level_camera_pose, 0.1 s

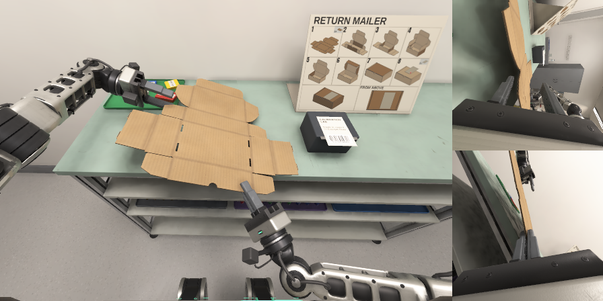R 47 418 212, -46 -15 87, 31 -95 0, 3. L -170 329 451, 94 33 -10, 28 -90 -33, 56. Base. Head 0 52. Camera 444, 0 78 62, 100 0 0
R512604303454485587531405500003 L458582363594533490528410467056 B500500500 E500500

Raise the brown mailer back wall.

R512604303454485587531405500000 L466586362594532491528410467056 E501500
